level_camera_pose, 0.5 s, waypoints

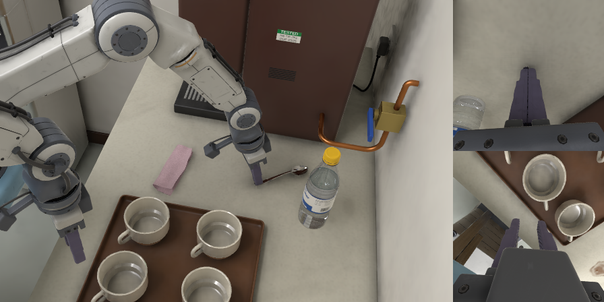R -211 727 431, 0 100 0, 53 0 -85, 28. L 121 876 714, 23 97 9, -35 0 93, 0. Camera 893, 4 74 67, 100 -6 0
R447682358500600500553500415028 L530719428523597509465500593000

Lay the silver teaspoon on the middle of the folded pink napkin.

L537713431507600502466500594028
